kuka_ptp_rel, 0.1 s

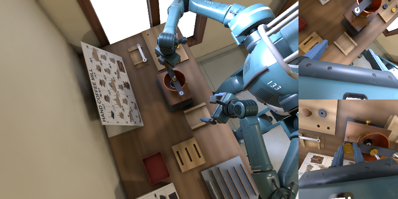R joints 68 57 -54 118 -92 111 32, 394 -257 196, -1 0 -100, -42 91 1, 26. L joints 100 37 -83 139 -98 73 -129, 317 17 238, 28 -41 -87, -82 -58 0, 110. Torso joints 379. Base. Camera 576 215 1241, -3 -31 -95, -93 37 -9

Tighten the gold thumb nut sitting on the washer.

R: PTP_REL {A1 -0.13, A2 0.01, A3 0.16, A4 0.05, A5 -0.05, A6 0.02, A7 7.72}
R: GRIP(23.3)
